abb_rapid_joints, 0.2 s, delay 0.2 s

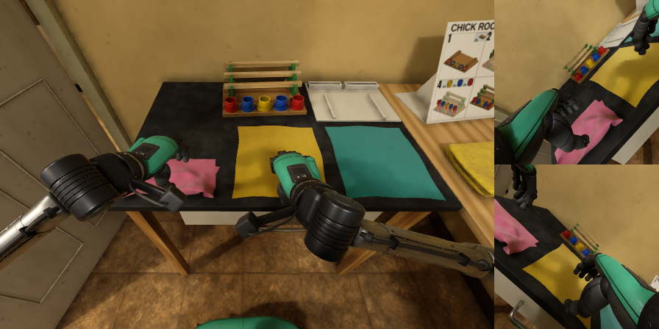R joints 38 50 -63 144 -5 -87 66, 412 -95 890, 36 -4 -93, 93 12 35, 52, tips 15 13 124, 21 80 125, 4 80 125, -13 81 121, -27 83 110. L joints 19 50 -29 141 18 -71 38, 444 130 907, 29 -3 -96, -91 30 -29, 52, tips 15 -13 125, 21 -80 125, 4 -80 126, -13 -81 121, -27 -83 109. Torso joints 233. Base. Head -3 42. Camera 142 -6 1280, 64 -4 -76, -5 -100 1
T_ROB_R: MoveAbsJ [37.9,49.8,-62.6,143.7,-5.1,-86.7,66.1], vmax, fine, tool0;
T_ROB_R: g_MoveTo 52.4;
T_ROB_R: Set_thumb [14.9,12.9,124.4];
T_ROB_R: Set_index [21.0,80.4,125.5];
T_ROB_R: Set_middle [4.1,80.4,125.4];
T_ROB_R: Set_ring [-12.6,80.6,121.5];
T_ROB_R: Set_little [-27.4,83.0,109.5];
T_ROB_L: MoveAbsJ [18.7,49.6,-28.9,141.0,17.5,-71.0,38.2], vmax, fine, tool0;
T_ROB_L: g_MoveTo 52.1;
T_ROB_L: Set_thumb [15.0,-13.2,125.0];
T_ROB_L: Set_index [21.1,-80.4,125.4];
T_ROB_L: Set_middle [4.2,-80.1,125.6];
T_ROB_L: Set_ring [-12.7,-80.8,121.3];
T_ROB_L: Set_little [-27.3,-83.0,109.0];
Set_torso [233.1];
Set_base [0.0,0.0,0.0];
Set_head [-3.0,42.0];

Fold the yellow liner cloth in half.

T_ROB_R: MoveAbsJ [38.2,49.1,-62.8,143.3,-5.1,-87.1,65.8], vmax, fine, tool0;
T_ROB_R: Set_thumb [15.0,12.3,124.3];
T_ROB_R: Set_index [21.0,80.6,124.9];
T_ROB_R: Set_middle [3.9,80.0,124.9];
T_ROB_R: Set_ring [-12.3,81.3,121.5];
T_ROB_R: Set_little [-27.4,83.2,109.5];
T_ROB_L: MoveAbsJ [18.4,50.0,-28.4,140.8,18.0,-70.4,38.1], vmax, fine, tool0;
T_ROB_L: g_MoveTo 52.0;
T_ROB_L: Set_thumb [15.0,-13.3,125.0];
T_ROB_L: Set_index [20.9,-80.4,125.0];
T_ROB_L: Set_little [-27.2,-83.1,109.0];
Set_base [-20.4,-70.4,-1.8];
